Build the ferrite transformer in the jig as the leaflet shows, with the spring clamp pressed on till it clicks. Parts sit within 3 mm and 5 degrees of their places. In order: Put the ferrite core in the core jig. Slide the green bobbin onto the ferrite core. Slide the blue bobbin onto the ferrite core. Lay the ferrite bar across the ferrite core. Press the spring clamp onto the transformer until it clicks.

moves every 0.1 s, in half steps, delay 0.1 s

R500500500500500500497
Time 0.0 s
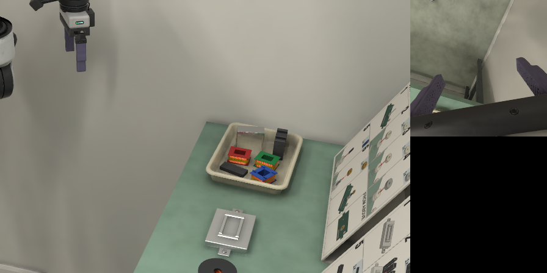C530 R434672633500600500462500593110e347639637

R506500500500498500500
R516502500500494500493e510478502
R526502499500490500500e514454498
R532502499500488500497e518440497
R538502497500488500500e526448503
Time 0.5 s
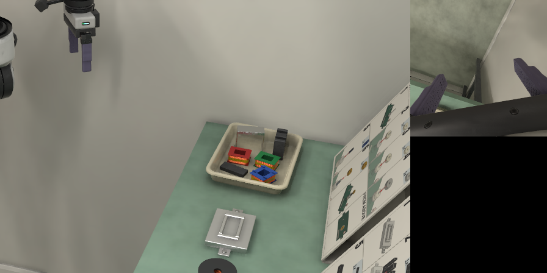C530 R438673633500600500457500590100e350631637

R542502497500488500496e536462511
R548504497500486500500e543478519
R552504497500486498497e547480519
R556504500500486498500
R562502500500484500497
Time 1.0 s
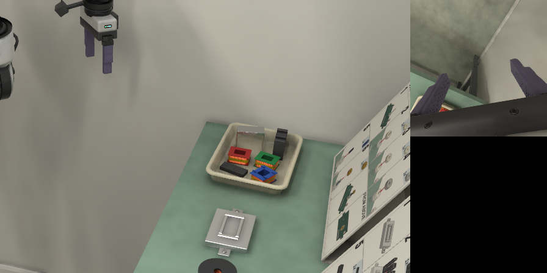C530 R451674632500600500446500584093e361624642

R566506500500484500500
R570508498500484500496
R572510496500482498500
R576508494500482498497e579508524
R578510494502482500500e583518524
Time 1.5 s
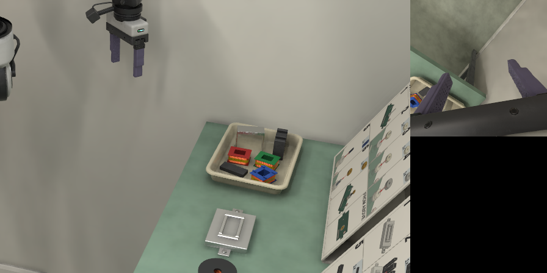C530 R468675632500600500434500575083e380622648

R582512496500482500496e588514518
R584514496500482500500e586502510
R586512498500482498497e584496504
R586510496502482498500
R590510495500482498497
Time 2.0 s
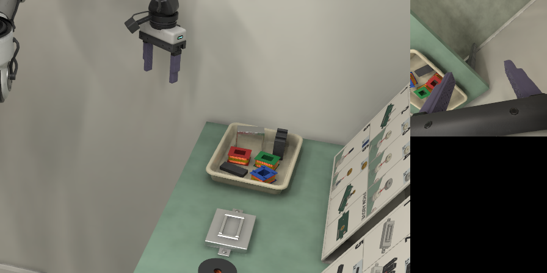C530 R490679631500600500423500564076e402623650

R592512495500482498500
R590516497500480500496e586506488
R586516496502480500500e582504484
R586516494502482498497e581506480
R584518494500484498500e581510478
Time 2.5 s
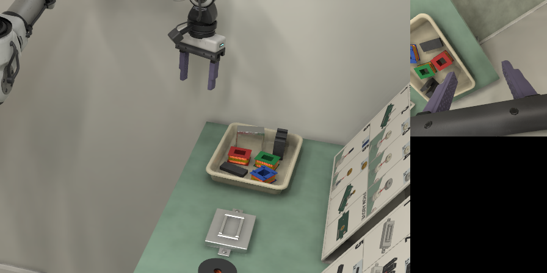C530 R512682630500600500413500550066e424625647

R582520498500484498496
R580518500500482500500
R576518498500484500497
R574516496500484498500
R570518496502484498497
